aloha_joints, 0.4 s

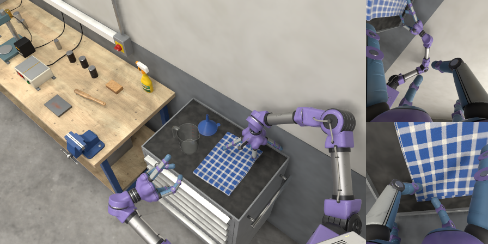R joints -37 134 93 -64 59 -137, 543 -533 38, 0 0 -100, 56 -83 -1, 41, tips 0 -30 179, 146 0 157, 0 31 179, -146 0 157. L joints 69 -8 36 -137 132 -33, 687 -85 328, -37 -93 0, 93 -37 -1, 40, tips 0 30 179, 144 0 159, 0 -29 179, -144 0 159. Camera 166 390 1640, 40 -43 -81, -80 -60 -7
[1.203, -0.134, 0.629, -2.394, 2.312, -0.569, 0.20, 0.000, 0.030, 0.179, 0.144, 0.000, 0.159, 0.000, -0.029, 0.179, -0.144, 0.000, 0.159, -0.650, 2.333, 1.632, -1.114, 1.031, -2.389, 0.21, 0.000, -0.030, 0.179, 0.146, 0.000, 0.157, 0.000, 0.031, 0.179, -0.146, 0.000, 0.157]

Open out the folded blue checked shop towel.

[1.204, -0.134, 0.627, -2.394, 2.314, -0.571, 0.20, 0.000, 0.030, 0.179, 0.147, 0.000, 0.156, 0.000, -0.030, 0.179, -0.147, 0.000, 0.156, -0.682, 2.339, 1.628, -1.104, 0.994, -2.373, 0.21, 0.000, -0.031, 0.179, 0.147, 0.000, 0.157, 0.000, 0.030, 0.179, -0.146, 0.000, 0.157]
